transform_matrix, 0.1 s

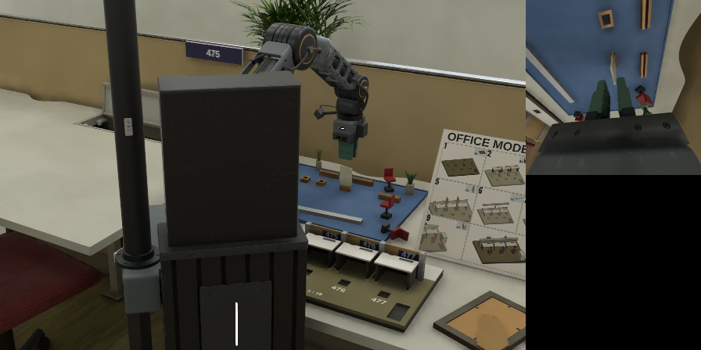R 458 -401 120, -1 1 -100, 76 -65 -1, 15. Base. Camera -1267 137 812, 91 -16 -39, -17 -99 0
matrix: 0.648 0.761 -0.006 0.458 0.761 -0.648 0.006 -0.401 0.001 -0.009 -1.000 0.120; gripper: 0.015
base: 0.000 0.000 0.000

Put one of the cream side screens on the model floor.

matrix: 0.649 0.761 0.001 0.463 0.761 -0.649 0.003 -0.403 0.003 -0.002 -1.000 0.104
